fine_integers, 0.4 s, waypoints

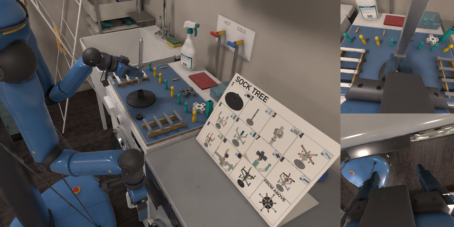R 298 -420 768, 0 0 -100, 0 -100 0, 94. L 500 43 1000, 84 1 -54, -4 -100 -8, 13. Base. Camera 173 -928 1570, 35 71 -62, 90 -44 0
29800,-41975,76807,-31411,1,9,9400,50008,4300,99990,-27069,1162,-14874,1338,0,0,0

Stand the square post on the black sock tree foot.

29823,-41937,76832,-31416,0,4,9400,49366,3634,98130,-26963,322,-16236,44,2,-1,-3
